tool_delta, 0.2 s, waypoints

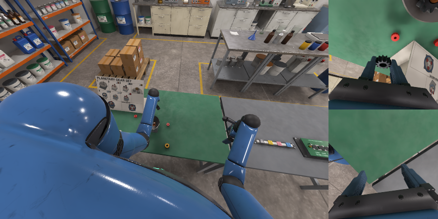R 424 698 289, -2 100 8, 55 -6 84, 94. L -99 737 613, -12 90 42, -96 0 -28, 39. Base. Camera 847, 0 81 59, 100 0 0

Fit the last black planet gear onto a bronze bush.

R500500500 L533509461499500497495 B500500500
